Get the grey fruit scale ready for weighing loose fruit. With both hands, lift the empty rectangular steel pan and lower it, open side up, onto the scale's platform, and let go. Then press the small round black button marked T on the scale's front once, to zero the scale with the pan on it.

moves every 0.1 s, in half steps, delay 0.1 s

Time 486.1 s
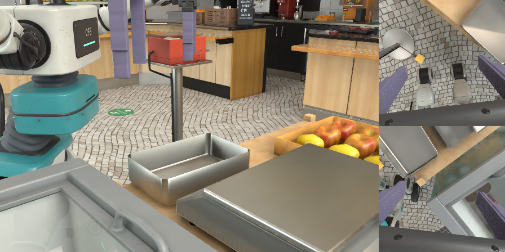C519 R477533412500600500493500400128e406485399 L503541503500600500493500400128e481497570

hold
R500504504500502500500 L500500500506500501500
R499512511499506497500 L499502502516500504500e484482462
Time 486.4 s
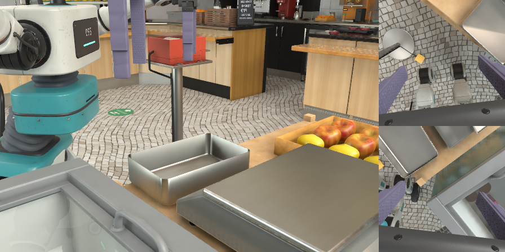C519 R477533412500600500493500400128e406485399 L503541503500600501493501400128e481497570

R497520514500512496500 L501504503526500507500e471476439
R496524516500514496490 L502504505530500507494e468484421
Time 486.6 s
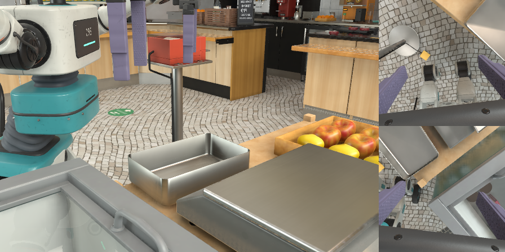C519 R477535414501600500489500401128e405485398 L503541503498600508493508401128e479496566

R498526521498516495500 L506506497522502496500e470486443
R497528526499516493492 L514510487506504480493e480476487
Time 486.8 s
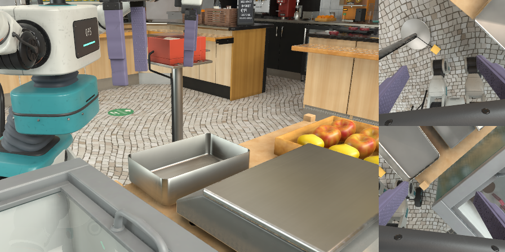C519 R476538416503600499484500401118e404486398 L503542503496598520492519402122e476494558

R496528525499516493500 L519516481495508472500e491472520
R495530522499518493491 L523520478489508469493
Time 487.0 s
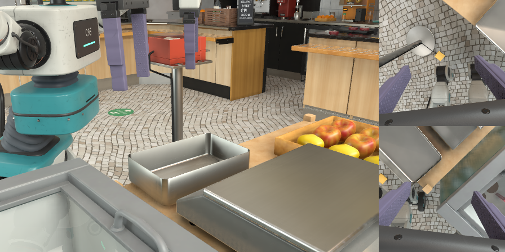C519 R476541419507600498476500403110e402488397 L505543501508598519491520402115e473490557

R497532523498518495500 L522522476488510468500
R497532523498518495492 L522520476486512467492
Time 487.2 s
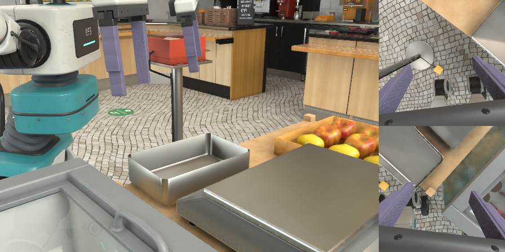C519 R476544421509600497470500405101e401488396 L507545499517597516491518402108e473489558

R498532521498518495500 L522520476485512469500
R498532521499518493491 L520522476484512471493
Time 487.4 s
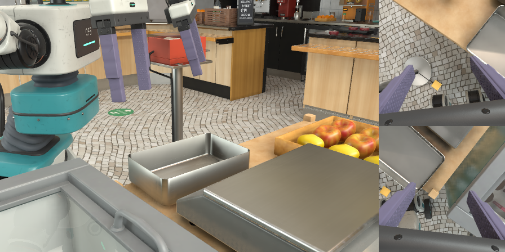C519 R475548424510599496464500407093e400488396 L510548496530595510488514402100e473488562

R499532520497518494500 L520524476484514471500
R499532520497516494492 L520524476486514472491
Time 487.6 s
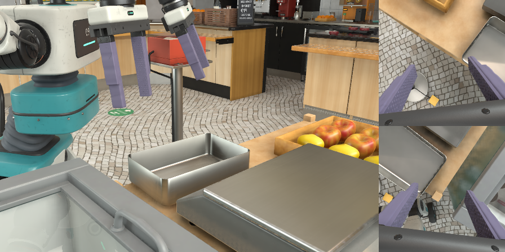C519 R475552426513599494457500410084e400489396 L512550494541591502485509402093e474487565

R499534520498516495500 L517524477485516474500
R498536517498518495492 L515526476482518474491
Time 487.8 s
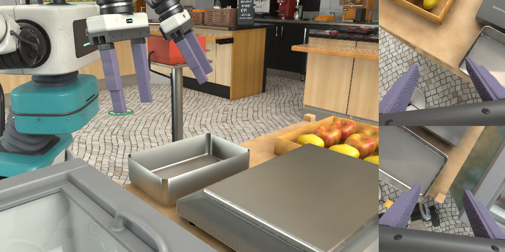C519 R475555428514599492451500413076e400488397 L514553491551586495480506402084e474486568

R499536515497518494500 L514528478484518475500
R500536513497518494491 L513532480487520477490
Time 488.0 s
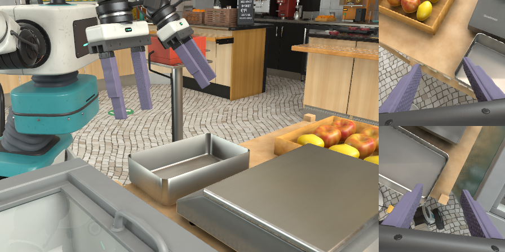C519 R475559430516598489445500416068e400487397 L516556488558580485473502404075e475487571

R501538510497518496500 L511534479489524478500e508510515
R501538510496516495497 L509538480490528481491e510514519
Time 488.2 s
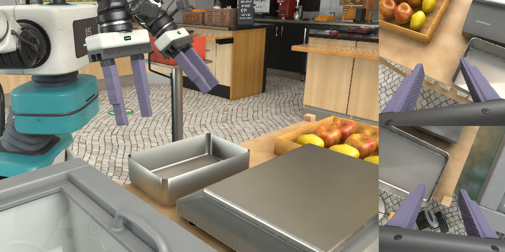C519 R475564431517598487439500421059e402485398 L517560486564574477466500406065e476488573

R502536508497516494500 L507538483491530484500
R504536505497518494500 L505538487491532486500
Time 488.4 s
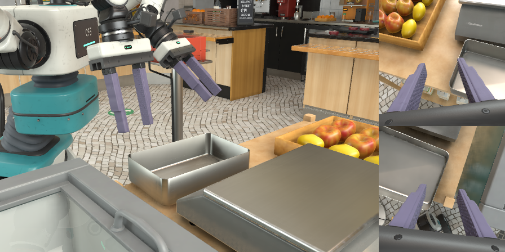C519 R475568433518597484434500425056e404483400 L518564484566568467455500411056e477489575

R504536500496516495500 L503538486492532489500
R505534498497514496500 L500538487494534490500
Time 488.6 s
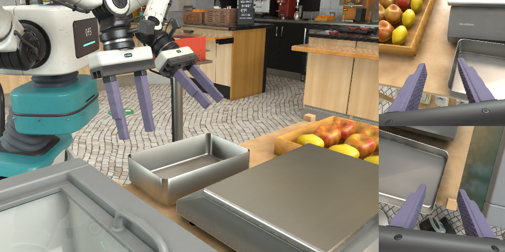C519 R475572433519596481429500429056e407482401 L519569482564564457444500417056e479493578

R505530496497514496500 L497536489495534493500
R505526496497512496500 L498534492496532495500
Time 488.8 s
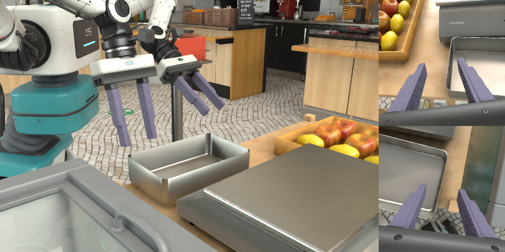C519 R476576432519596479425500434056e410480403 L518573481560560447434500425056e482497582

R505522496496510498500 L496530495498526499500
R504518493496508498500 L497524496500522500500
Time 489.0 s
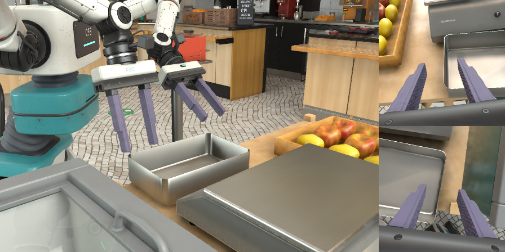C519 R476578432519595477422500437056e412479404 L518577480554559440426500433056e483502586

R504510493499506497500e510506499 L499514497500514500500
R501504498e504508493 L500504500
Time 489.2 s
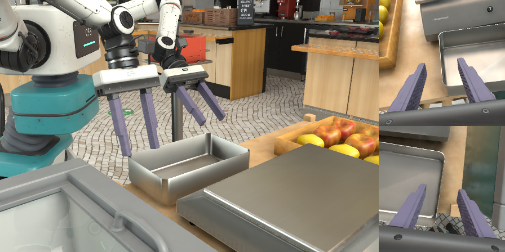C519 R477580431519595475421500439056e415479405 L518579480549559436421500439056e484504589

R500500500500500500500e502504496
hold
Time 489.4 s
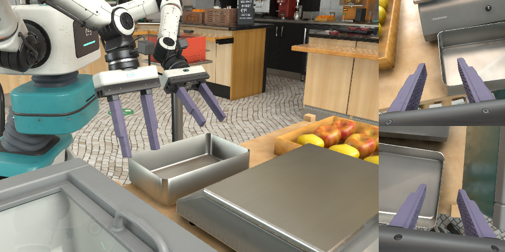C519 R477580431519595475420500440056e415480404 L518579479549559436420500440056e484504589

R500500500
R504514497 L502510496
R510534494500500500488 L507524495500500500488
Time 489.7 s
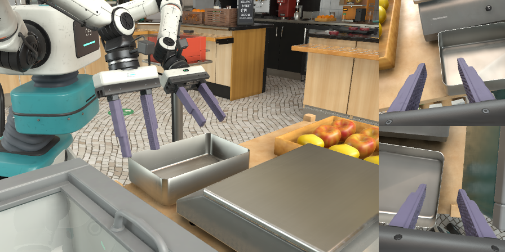C519 R477580431519595475420500440056e415480404 L518579480549559436420500439056e484504589

R514552491 L513536493
R515558490500498500478 L512540491500498500478
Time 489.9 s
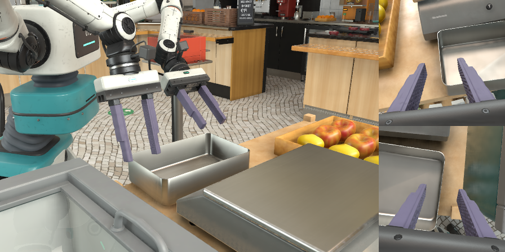C519 R478584430518595475420500440056e418481404 L518581479549559436420500440056e485506589

R511552488 L510536490
R508540489 L509528491
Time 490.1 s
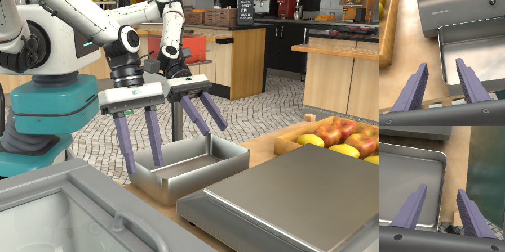C519 R480591429518595475421500439044e423483404 L520586478549559436421500439040e486511587

R506524494 L505518496
hold
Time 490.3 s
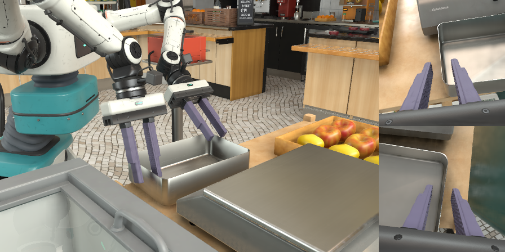C519 R481596428518595475421499439034e427485403 L521590477549559436421500439034e487514586

hold
R500498500500500500466 L500500500500500500466
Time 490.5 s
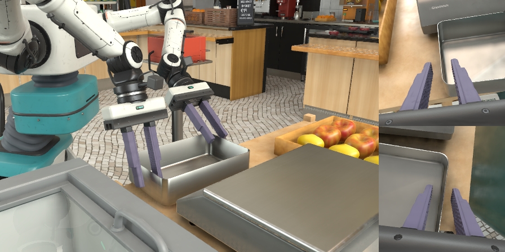C519 R481597428519595475421500439034e427485403 L521590477549559436421500439034e487515586

L500500500
hold
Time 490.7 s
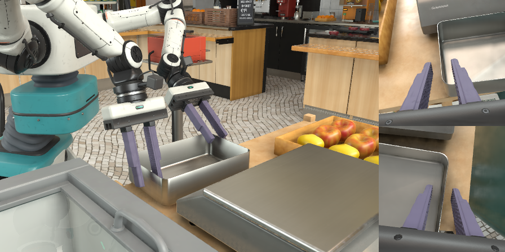C519 R481597428518595475421500439034e427485403 L521590477549559436421500439034e487515586

R500500500
hold
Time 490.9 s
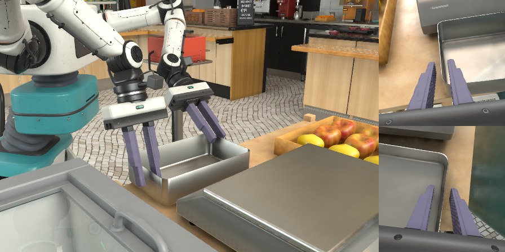C519 R481596428518595475421500439018e427485403 L521590477549559436421500439012e487515586

hold
hold
